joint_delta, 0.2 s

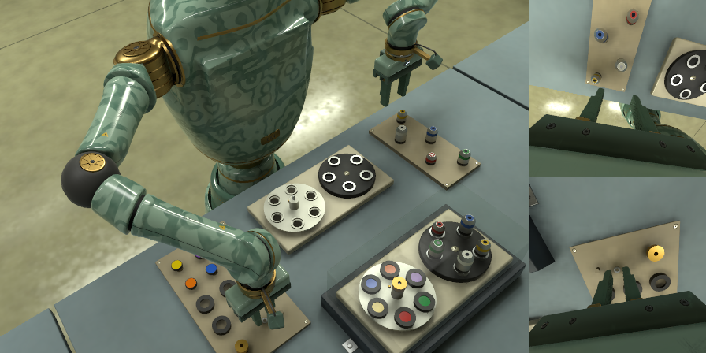R joints 105 47 -115 88 -109 83 -164, 538 -300 883, 0 0 -100, 0 -100 0, 19. L joints 118 70 -107 144 128 -104 105, 317 261 985, -1 0 -100, 0 -100 0, 47. Torso joints 296. Camera 936 -494 1764, -58 34 -74, 58 81 -8

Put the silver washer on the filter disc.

R496499500497500497501500
